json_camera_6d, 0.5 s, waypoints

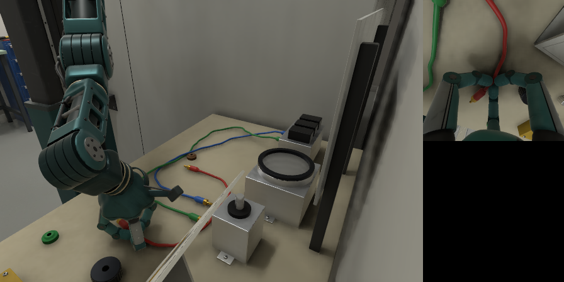R -156 198 524, -1 87 49, -50 42 -76, 4, tips 0 -11 136, 9 5 136, -8 5 135. Base. Camera 429, -1 -88 -48
{"arm": {"position": [-0.156, 0.198, 0.524], "rotation": [0.866, 0.253, -0.431, -0.500, 0.422, -0.756], "gripper": 0.004, "thumb": [0.000, -0.011, 0.136], "index": [0.009, 0.005, 0.136], "middle": [-0.008, 0.005, 0.135]}, "base": [0.000, 0.000, 0.000]}

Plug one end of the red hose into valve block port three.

{"arm": {"position": [-0.124, 0.166, 0.490], "rotation": [0.902, 0.315, -0.295, -0.397, 0.341, -0.852], "gripper": 0.000, "thumb": [0.000, 0.004, 0.125], "index": [-0.009, -0.005, 0.118], "middle": [0.010, -0.005, 0.119]}, "base": [0.000, 0.000, 0.000]}
